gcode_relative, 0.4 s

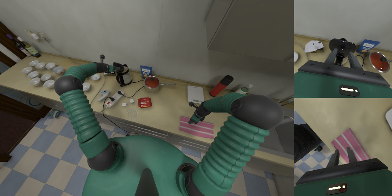R 433 -260 142, 0 0 -100, 91 -42 0, 30. L 716 474 279, 76 -7 -65, -9 -100 0, 45. Base. Camera 101 19 913, 50 13 -86, 25 -97 0

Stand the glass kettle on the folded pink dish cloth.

T2 G91 G1 X39.1 Y-4.3 Z-6.2
